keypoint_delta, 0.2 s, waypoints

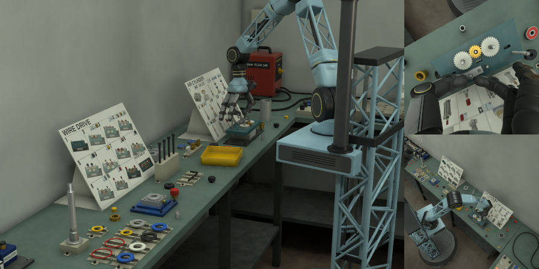R 179 708 2713, 5 99 -14, -78 -4 -62, 12, tips 0 -20 157, 30 97 175, 0 16 159, -30 98 175. Base. Camera 809, 0 28 96, 100 1 0

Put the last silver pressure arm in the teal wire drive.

R502463496513501511487500490t500493501i500517490m500510501r500517490
